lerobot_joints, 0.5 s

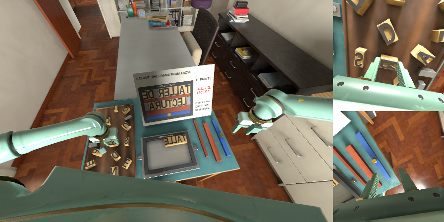R joints 94 55 -123 108 -120 69 -143, 404 -299 130, 0 0 -100, 0 -100 0, 50. L joints 21 62 -57 114 72 -85 -90, 300 316 35, 0 0 -100, -27 96 0, 41. Torso joints 409. Base. Camera 114 10 654, 56 8 -83, 13 -99 0
{"right_j1.pos": 93.7, "right_j2.pos": 55.3, "right_j3.pos": -122.7, "right_j4.pos": 107.7, "right_j5.pos": -120.4, "right_j6.pos": 69.1, "right_j7.pos": -143.3, "right_grip.pos": 45, "left_j1.pos": 21.2, "left_j2.pos": 61.9, "left_j3.pos": -57.4, "left_j4.pos": 114.3, "left_j5.pos": 72.1, "left_j6.pos": -84.7, "left_j7.pos": -90.1, "left_grip.pos": 37, "t1.pos": 408.9, "forward.pos": 0.0, "left.pos": 0.0, "turn_left.pos": 0.0}

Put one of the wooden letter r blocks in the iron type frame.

{"right_j1.pos": 93.7, "right_j2.pos": 55.3, "right_j3.pos": -122.7, "right_j4.pos": 107.6, "right_j5.pos": -120.4, "right_j6.pos": 69.1, "right_j7.pos": -143.4, "right_grip.pos": 45, "left_j1.pos": 24.6, "left_j2.pos": 62.8, "left_j3.pos": -56.8, "left_j4.pos": 120.4, "left_j5.pos": 77.5, "left_j6.pos": -92.4, "left_j7.pos": -78.1, "left_grip.pos": 28, "t1.pos": 408.9, "forward.pos": 0.1, "left.pos": 0.1, "turn_left.pos": 0.0}
